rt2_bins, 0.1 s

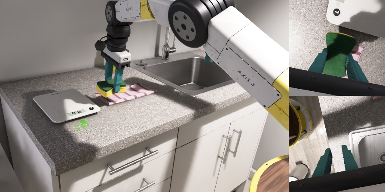R 639 -151 174, 0 0 -100, 100 4 0, 26. L 804 190 82, 17 -1 -99, 99 4 17, 43. Camera 65 664 450, 69 -59 -42, -62 -78 7

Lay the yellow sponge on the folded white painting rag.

0 128 128 128 128 128 128 195 136 111 123 128 126 127 160
